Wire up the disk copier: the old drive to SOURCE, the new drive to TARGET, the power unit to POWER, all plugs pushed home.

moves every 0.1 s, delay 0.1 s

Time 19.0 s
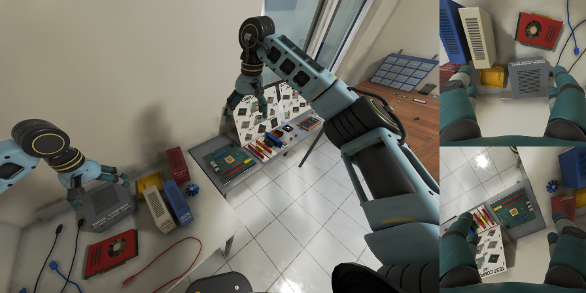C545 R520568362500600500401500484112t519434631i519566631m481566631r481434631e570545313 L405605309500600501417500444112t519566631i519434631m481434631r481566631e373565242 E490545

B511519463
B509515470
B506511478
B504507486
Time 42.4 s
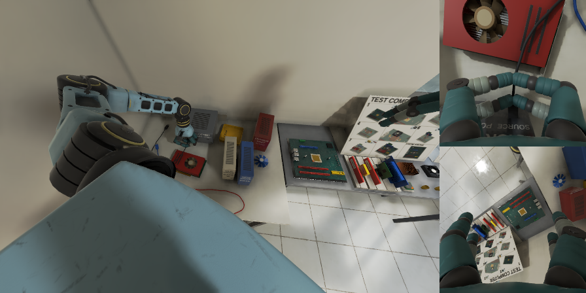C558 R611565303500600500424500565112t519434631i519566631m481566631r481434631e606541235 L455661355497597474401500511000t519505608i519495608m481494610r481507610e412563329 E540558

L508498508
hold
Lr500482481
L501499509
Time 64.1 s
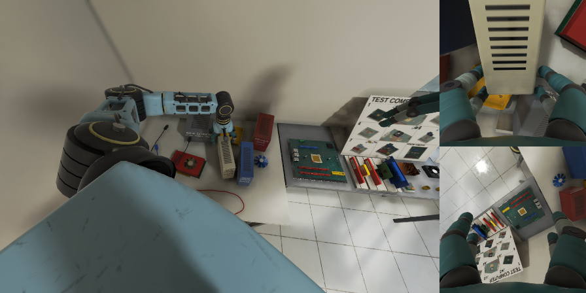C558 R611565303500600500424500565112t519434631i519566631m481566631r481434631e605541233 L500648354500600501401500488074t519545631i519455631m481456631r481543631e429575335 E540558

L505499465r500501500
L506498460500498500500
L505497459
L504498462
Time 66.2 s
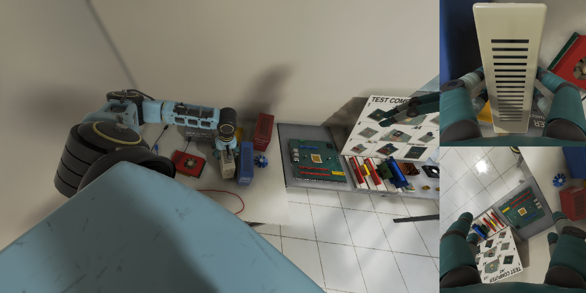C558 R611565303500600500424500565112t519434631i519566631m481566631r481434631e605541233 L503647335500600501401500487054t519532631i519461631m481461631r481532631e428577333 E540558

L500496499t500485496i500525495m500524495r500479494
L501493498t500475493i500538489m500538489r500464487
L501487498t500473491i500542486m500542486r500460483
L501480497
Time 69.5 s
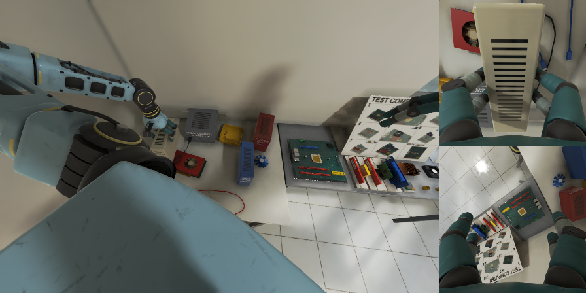C558 R611565303500600500424500564112t519434631i519566631m481566631r481434631e606541233 L436630352501600500400501509049t519530630i519464631m481464631r481530631e398528307 E540558

L509495567
L509494565
L508498559
L506506552
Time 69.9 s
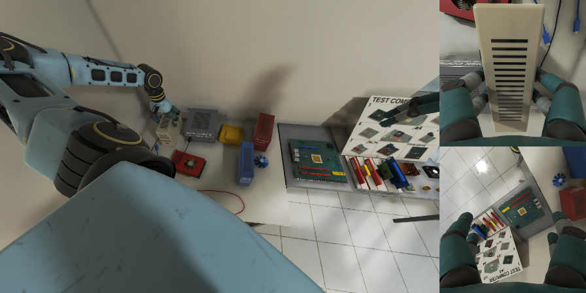C558 R611565303500600500424500565112t519434631i519566631m481566631r481434631e606541232 L437630373500600500400500509049t519529630i519464631m481464631r481530631e401540317 E540558

L504517539
L502526527
L500532515
L500533508
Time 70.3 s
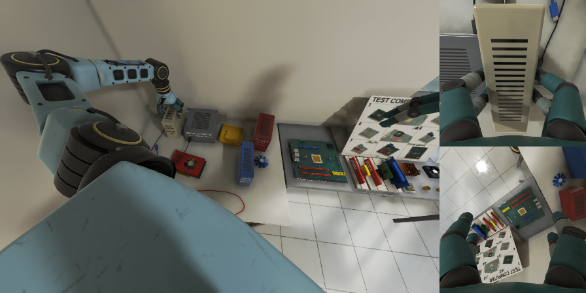C558 R611565302500600500424500565112t519434631i519566631m481566631r481434631e606541232 L438636386500600500400500509049t519529630i519464631m481464631r481530631e406551324 E540558

L502527504
L504519503
L506510502
L507504502
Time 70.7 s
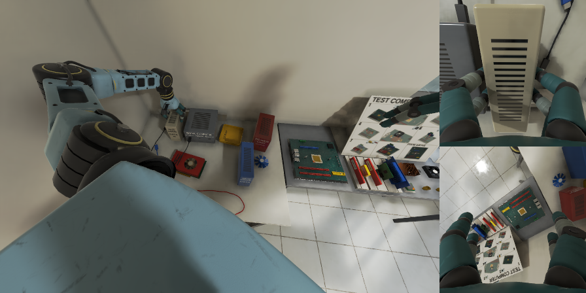C558 R611565302500600500424500565112t519434631i519566631m481566631r481434631e606541232 L438645388500600500400500509049t519529630i519464631m481464631r481530631e409555326 E540558

L506500501
L504502500t500480494i500532491m500532491r500469489
Lt500493499i500511499m500511499r500489498
Lt500501500i500499500m500499500r500501500
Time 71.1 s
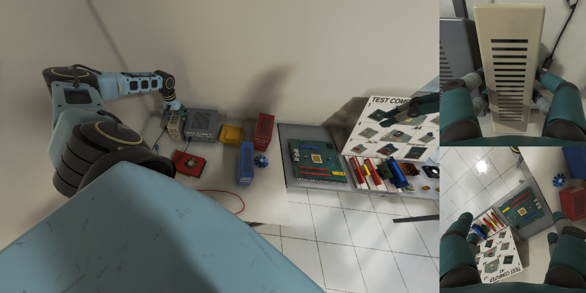C558 R611565303500600500424500565112t519434631i519566631m481566631r481434631e606541233 L439647390500600501400500509050t519530630i519464631m481464631r481530631e411558328 E540558

Lt500503500i500497500m500497500r500503500
Lt500504500i500495500m500495500r500504500
L502501499t500507500i500493500m500493500r500507500
Lt500507500i500498500m500498500r500507500
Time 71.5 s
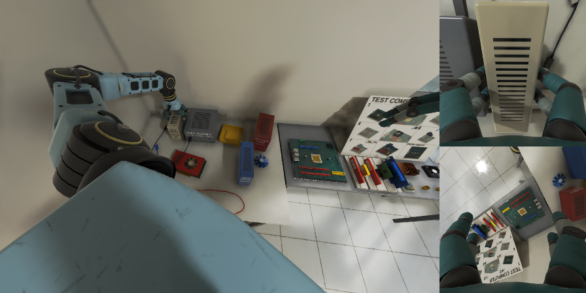C558 R611565303500600500424500565112t519434631i519566631m481566631r481434631e605541233 L440648390500600501400500509058t519535631i519461631m481461631r481535631e411558328 E540558

Li500501500m500501500
Lt500501501r500501500
hold
Lt500499500
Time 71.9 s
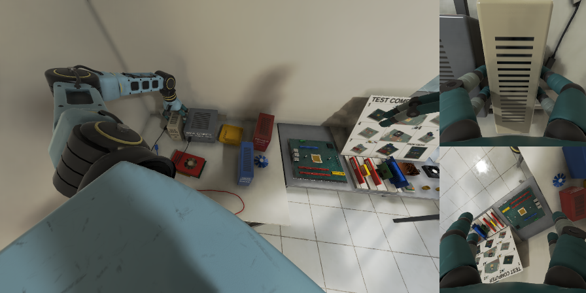C558 R611565303500600500424500565112t519434631i519566631m481566631r481434631e605541233 L440648390500600501400500509064t519540631i519460631m481460631r481540631e410558328 E540558

hold
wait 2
L499487498
L498476499
L498467500
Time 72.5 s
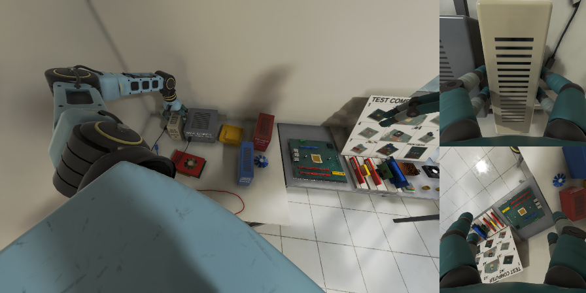C558 R611565303500600500424500565112t519434631i519566631m481566631r481434631e605541233 L440646390500600501400500509063t519540631i519460631m481460631r481540631e410557327 E540558

L499466500
L499474500
hold
hold
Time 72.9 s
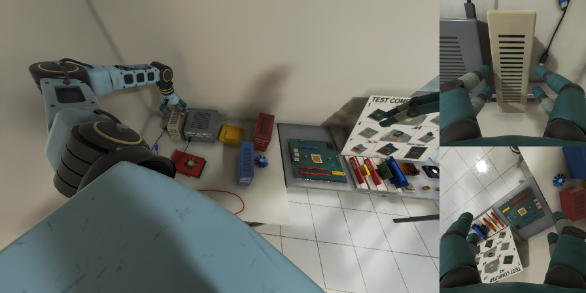C558 R611565303500600500424500565112t519434631i519566631m481566631r481434631e605541233 L439637390500600501400500509063t519540631i519460631m481460631r481540631e408553326 E540558

hold
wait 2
Lt500501500i500499500m500499500r500501500
Lt500508502i500492502m500492502r500507502
Lt500517502i500483502m500483502r500517502
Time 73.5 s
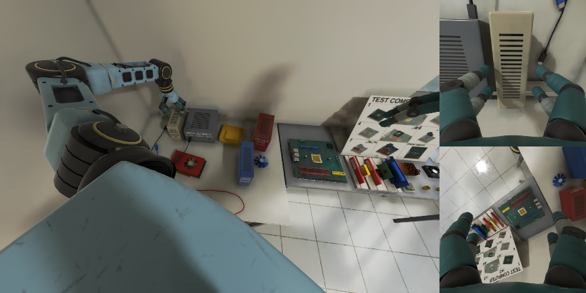C558 R611565303500600500424500565112t519434631i519566631m481566631r481434631e605541233 L439636390500600501400500509065t519541631i519460631m481460631r481540631e408553326 E540558

Lt500519501i500478500m500478500r500522500
Lt500517498i500481498m500481498r500519498
Lt500510498
hold
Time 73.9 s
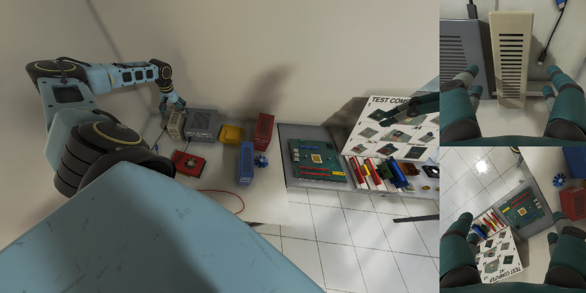C558 R611565303500600500424500565112t519434631i519566631m481566631r481434631e605541233 L439636390500600500400500509109t519563632i519437632m481437632r481563632e408553326 E540558

hold
hold
L491498495499503500500t500495500i500505500m500505500r500495500
L480497490497505501500t500489500i500511500m500511500r500489500
L467495485495509501500t500488500i500512500m500512500r500488500
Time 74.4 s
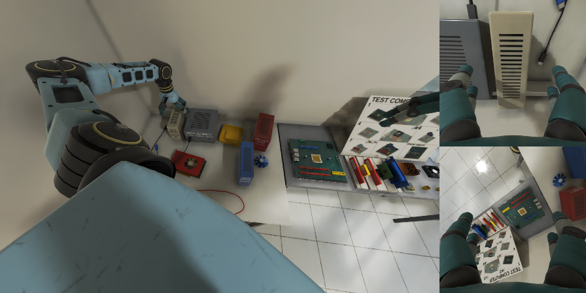C558 R611565303500600500424500565112t519434631i519566631m481566631r481434631e605541233 L438636390500600500400500510109t519562631i519437631m481437631r481563631e407552326 E540558

L458493482493511502500t500489500i500511500m500511500r500489500
L452492479492512502500t500488500i500511500m500511500r500489500
L450492478492513502500t500488494i500511497m500511497r500489497
L451494478492513502500t500488488i500511492m500511492r500489491
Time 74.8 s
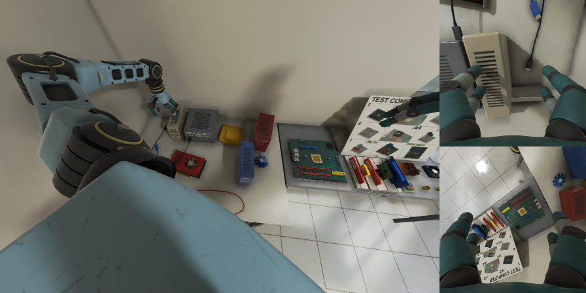C558 R611565303500600500424500565112t519434631i519566631m481566631r481434631e606541233 L425635385498600493402500521079t519546631i519451631m481451631r481549631e404546322 E540558

L454499479492513502500t500484483i500515485m500514485r500485485
L463514484493510502500t500487486i500516484m500515484r500485484
L473530489t500490490i500512487m500513487r500488487
L485546495t500492495i500509491m500509491r500491491
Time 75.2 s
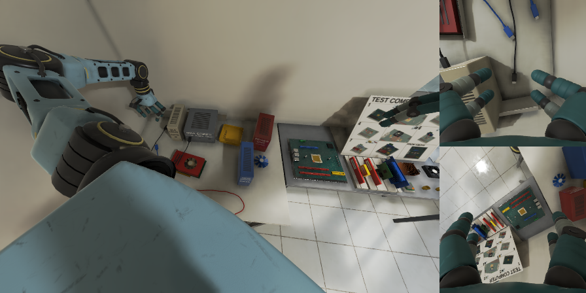C558 R611565303500600500424500565112t519434631i519566631m481566631r481434631e606541233 L412636379495599486406500534043t519528613i519469617m481468617r481531616e403545322 E540558

L492555499t500493497i500508494m500508494r500492494
L497558501t500498499i500507497m500507497r500493497
L499556500t500498499i500502498m500502498r500498498
L502548499i500501499m500501499r500499499
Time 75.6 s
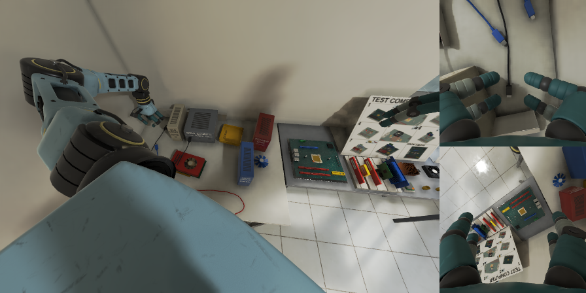C558 R611565303500600500424500565112t519434631i519566631m481566631r481434631e606541233 L409653379495599484406501535027t519522609i519478610m481478610r481522609e408556325 E540558

L504537497t500496498i500504498m500503498r500497498
L504523497t500499500i500501500m500501500r500499500
Lt500498499i500504498m500505498r500496498
Lt500501501i500500501m500501501r500499501
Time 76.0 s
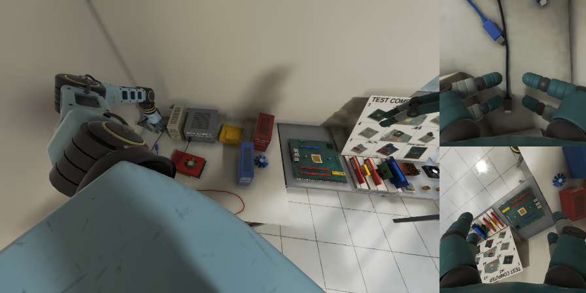C558 R611565303500600500424500565112t519434631i519566631m481566631r481434631e606541233 L409663379495599484406501535023t519519608i519480608m481479608r481520608e410562327 E540558

L501501498i500500501
hold
hold
L505506503
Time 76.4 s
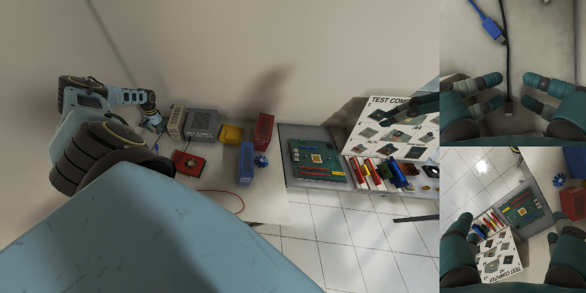C558 R611565303500600500424500565112t519434631i519566631m481566631r481434631e605541233 L410665379494599484406500535023t519520609i519480609m481480609r481519609e411563327 E540558

L509512507t500498498i500504498m500504498r500497498
L511517508500499500500t500497500i500503500m500503500r500498500
L510517508t500497499i500505498m500505498r500495498
L507516505t500498501i500501501m500501501r500498501
